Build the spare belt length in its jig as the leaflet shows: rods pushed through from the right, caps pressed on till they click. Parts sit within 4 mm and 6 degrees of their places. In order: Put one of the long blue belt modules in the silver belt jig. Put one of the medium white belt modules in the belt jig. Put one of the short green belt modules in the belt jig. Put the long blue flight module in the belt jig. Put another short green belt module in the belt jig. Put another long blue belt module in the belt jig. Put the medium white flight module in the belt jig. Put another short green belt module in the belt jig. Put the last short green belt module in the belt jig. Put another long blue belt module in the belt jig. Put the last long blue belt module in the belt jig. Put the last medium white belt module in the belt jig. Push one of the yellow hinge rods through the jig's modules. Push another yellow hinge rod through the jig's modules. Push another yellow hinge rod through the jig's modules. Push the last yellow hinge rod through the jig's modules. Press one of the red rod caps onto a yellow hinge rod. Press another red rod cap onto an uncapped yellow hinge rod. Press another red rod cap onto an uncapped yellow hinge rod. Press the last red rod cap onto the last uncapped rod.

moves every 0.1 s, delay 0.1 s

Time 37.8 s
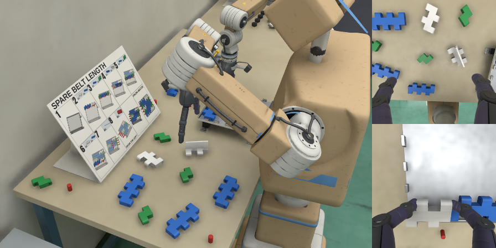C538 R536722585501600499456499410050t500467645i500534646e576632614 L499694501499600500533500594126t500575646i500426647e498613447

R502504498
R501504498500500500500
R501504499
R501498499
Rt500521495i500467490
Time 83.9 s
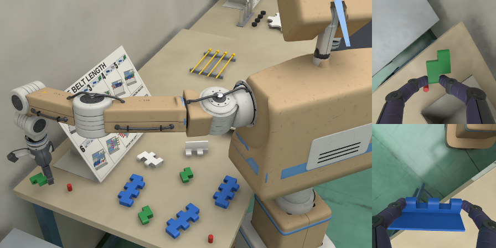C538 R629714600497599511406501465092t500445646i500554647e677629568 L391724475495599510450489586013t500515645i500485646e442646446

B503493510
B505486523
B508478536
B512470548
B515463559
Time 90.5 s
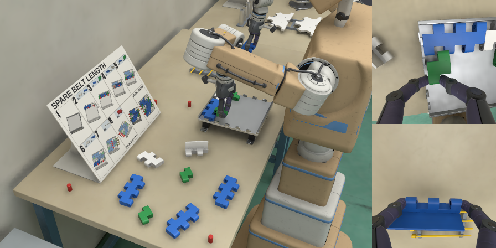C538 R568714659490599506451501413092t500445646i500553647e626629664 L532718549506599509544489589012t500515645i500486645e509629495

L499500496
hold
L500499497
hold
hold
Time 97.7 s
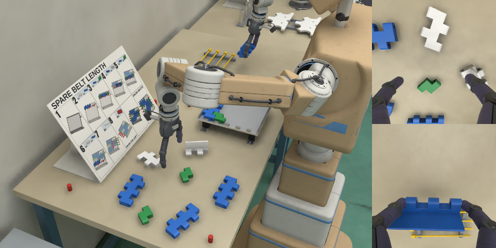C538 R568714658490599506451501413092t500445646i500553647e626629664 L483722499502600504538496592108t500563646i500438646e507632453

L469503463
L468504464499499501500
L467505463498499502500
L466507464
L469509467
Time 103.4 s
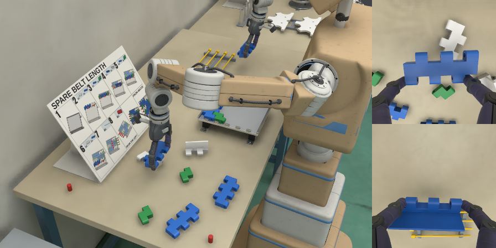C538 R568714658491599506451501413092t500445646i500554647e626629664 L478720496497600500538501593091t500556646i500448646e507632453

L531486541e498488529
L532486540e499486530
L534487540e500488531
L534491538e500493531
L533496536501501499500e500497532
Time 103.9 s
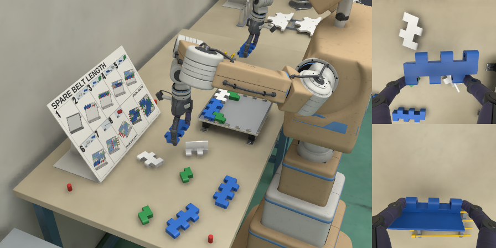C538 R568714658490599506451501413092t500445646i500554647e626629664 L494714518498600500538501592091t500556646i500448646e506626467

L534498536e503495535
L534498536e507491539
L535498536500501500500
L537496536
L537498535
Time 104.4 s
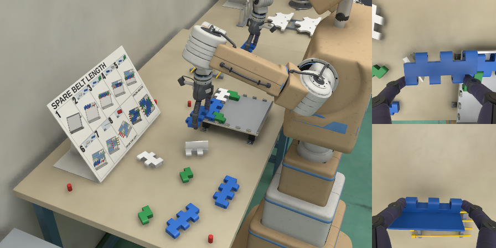C538 R568714659490599506451501413092t500445646i500554647e626629664 L512714537498600500540501592091t500556646i500448646e509622485

L537498535
L537499537
L536499537501501500500
L533499536
L530499535
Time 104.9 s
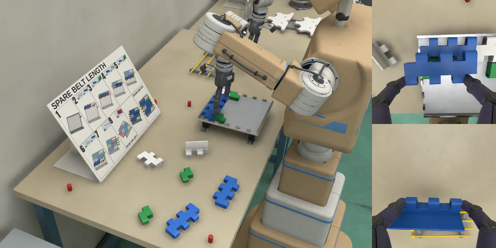C538 R568714659490599506451501413092t500445646i500554647e626629664 L530713557498600500540501592091t500556646i500448646e516623506

L522504526
L513511513
L505513503
L502509499
L501504498
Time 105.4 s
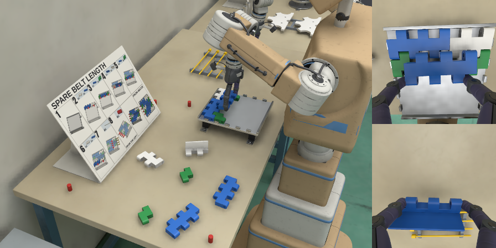C538 R568714659490599506451501413092t500445646i500554647e625629664 L538718567498600500540501592091t500556646i500448646e524627518

hold
hold
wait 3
L500499498
L499499497
hold
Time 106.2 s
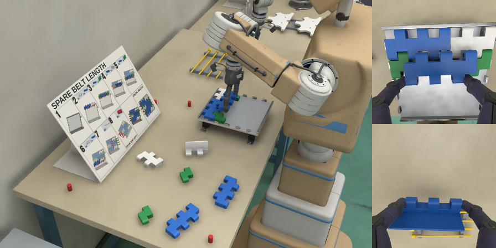C538 R568714659490599506451501413092t500445646i500554647e626629664 L538719567498600500540500591091t500556646i500448646e523628519

hold
hold
L501499498
L503500498501501499500
L504501498502502499500
L503502498
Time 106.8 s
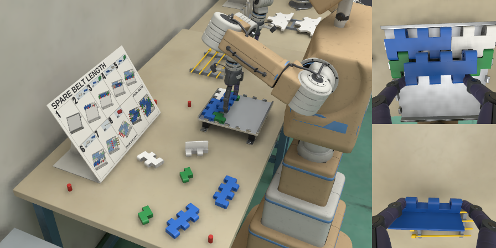C538 R568714659490599506451501413092t500445646i500554647e626629664 L539719566499600501541500591091t500556646i500448646e523628518

L501503498
hold
L501501498
L501500498
hold
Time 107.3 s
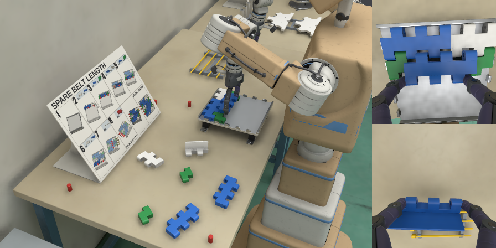C538 R568714659490599506451501413092t500445646i500554647e626629664 L539721566499600502542499591091t500556646i500448646e522629518

hold
L500499499501500500500
hold
L500499499501499499500
L500501499
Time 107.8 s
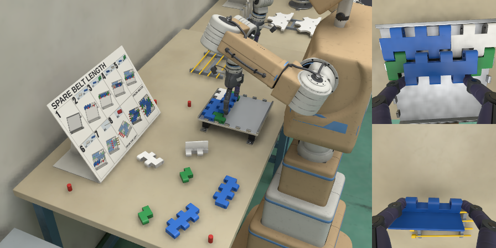C538 R568714659490599506451501413092t500445646i500554647e626629664 L539721566499600503542498591091t500556646i500448646e522629517

L500502499
L501503499
L501502499
L501503499
L500503498
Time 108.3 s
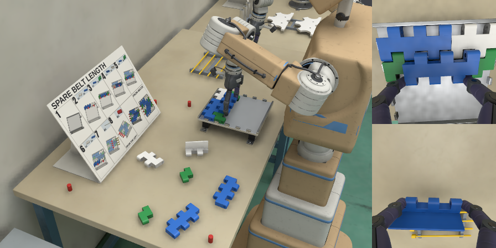C538 R568714659490599506451501413092t500445646i500554647e626629664 L539722566500600503541497591090t500556646i500449646e521631518

L500499498
hold
L501498499t500483501i500524499
hold
hold
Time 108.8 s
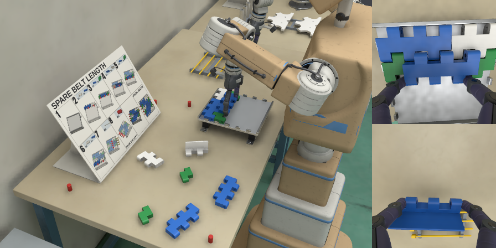C538 R568714659490599506451501413092t500445646i500554647e626629664 L539722566500600503541497591091t500556646i500449646e521631517

hold
Lt500482500i500525498
Lt500481500i500527498
L501499497500501501500
hold
L501500498
L500502498t500482500i500526498
L500504499
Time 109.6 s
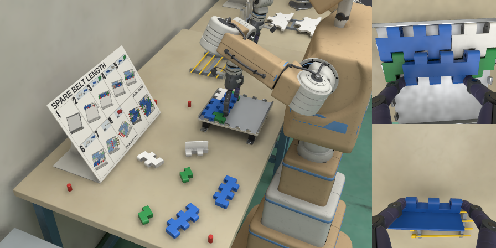C538 R568714659490599506451501413092t500445646i500554647e626629664 L539723566499600503542497591090t500556646i500449646e521631517

L500504499
L500505499
L500498498500500500500
hold
hold
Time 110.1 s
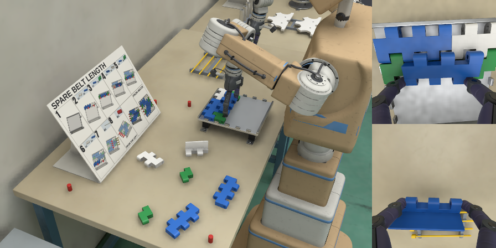C538 R568714659490599506451501413092t500445646i500554647e626629664 L539723566500600505542496591090t500556646i500449646e521631517

hold
hold
hold
L501499498499500500500
L501498498498499500500t500483501i500525499
L501498498498499501500
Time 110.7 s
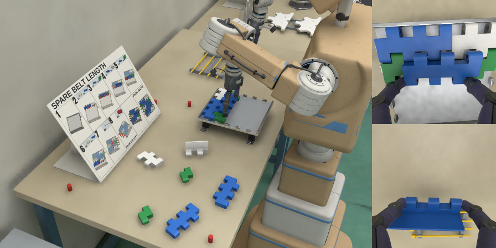C538 R568714659490599506451501413092t500445646i500554647e626629664 L539723566500600503542497591090t500556646i500449646e521631517

hold
L500500498
L500501497499500500500
L500502497
L500503497
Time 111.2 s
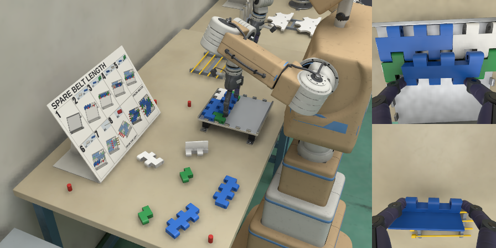C538 R568714659490599506451501413092t500445646i500554647e626629664 L539723566499600502541499591090t500556646i500449647e522631518

L500504497
L500498498500500500500i500523498
hold
hold
hold
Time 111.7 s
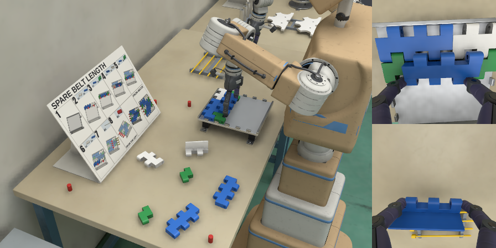C538 R568714659490599506451501413092t500445646i500554647e625629664 L539723566500600503542498591090t500556646i500449647e521631517

hold
hold
L500499498499500501500
L500497498t500484501i500522499
L500496498498500499500
L500496498497500497500t500485501i500520499
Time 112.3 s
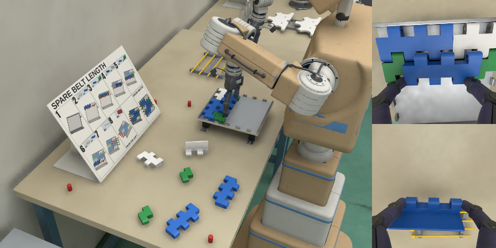C538 R568714659490599506451501413092t500445646i500554647e626629664 L539723566499600502542498591090t500556646i500450646e522631518

L500496499496500495500
L500497500495500493500i500519499
L500498500495500494500
L500499499
L500499498500500499500
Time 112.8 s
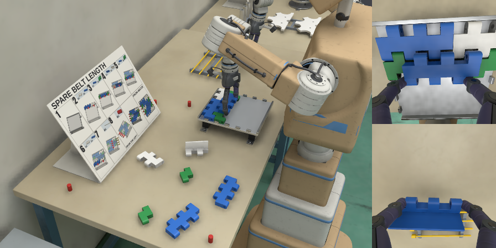C538 R568714659490599506451501413092t500445646i500554647e626629664 L539722566508600494542502591090t500556646i500449646e523632520

hold
hold
hold
L500500499
L500501499
L501502498
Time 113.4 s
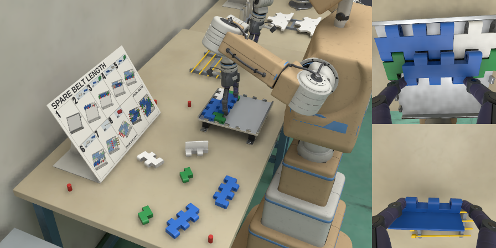C538 R568714659490599506451501413092t500445646i500554647e626629664 L538722566509599494542502591090t500556646i500449646e523632520

L501502498
L500503498
L500504499
L501504499
L501503498
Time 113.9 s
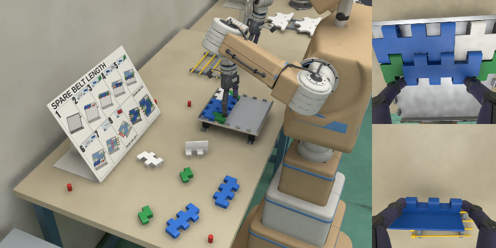C538 R568714659490599506451501413092t500445646i500554647e626629664 L538724566509599494542502591090t500556646i500449646e523633520

hold
L501499498t500485500i500521499
hold
hold
L501499499
L501499500
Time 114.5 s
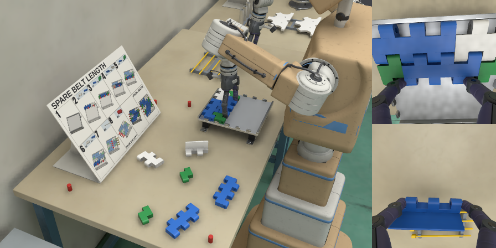C538 R568714659490599506451501413092t500445646i500554647e626629664 L539726566509599494542502591090t500556646i500449646e523634521

L501499500
L501499500
hold
hold
hold
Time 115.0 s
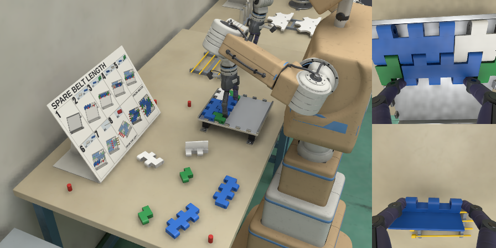C538 R568714659490599506451501413092t500445646i500554647e626629664 L539726567509599494542502591090t500555646i500449646e523634521

hold
hold
L500499498
hold
L499499498
hold
L500499498
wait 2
Lt500492500i500511500
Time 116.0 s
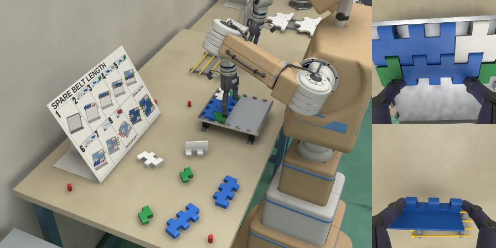C538 R568714659490599506451501413092t500445646i500554647e626629664 L538726567509599494542501591091t500556646i500448646e523634521

Lt500499500i500501500
Lt500502500i500498500
Lt500504500i500497500
Lt500506500i500493500
Li500493500
Lt500502500i500495500
Lt500499500i500499500
hold
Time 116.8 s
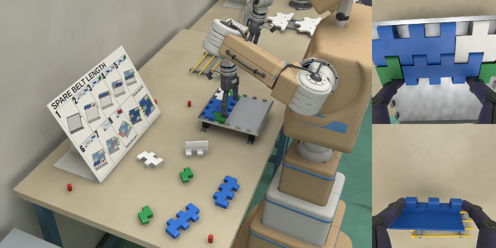C538 R568714659490599506451501413092t500445646i500554647e626629664 L538726567509599494542502591105t500562646i500440646e523634521

hold
Lt500499500
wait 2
L501498498
L501497498
L501495499t500499500
L501495499
L501494499
L501493498
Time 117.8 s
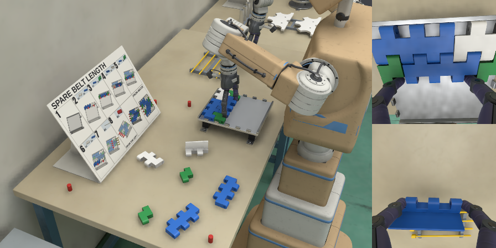C538 R568714659490599506451501413092t500445646i500554647e626629664 L538725567509599494542502591103t500560646i500441646e523634521

L500491498
L500489498
L501487497
L501486497
L501490497
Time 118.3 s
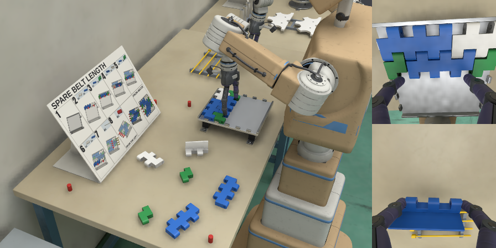C538 R568714659490599506451501413092t500445646i500554647e626629664 L538720567509599494542501591103t500560646i500441646e523631520

hold
hold
hold
L496498492501504500500t500488500i500512500
L491497486501508500500i500513500
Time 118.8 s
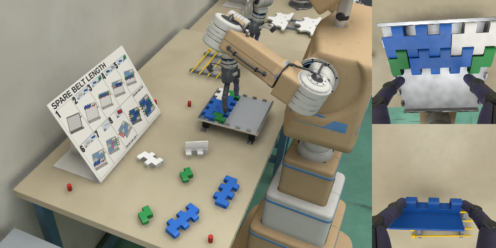C538 R568714659490599506451501413092t500445646i500554647e626629664 L538718566509599494542501591102t500559646i500441646e523629519

L485495479501513500500i500512500
L483495475501516501500t500495500
L482493472502517501500i500505500
L482492473502517501500t500496500
L481492473502517501500t500498500i500513499
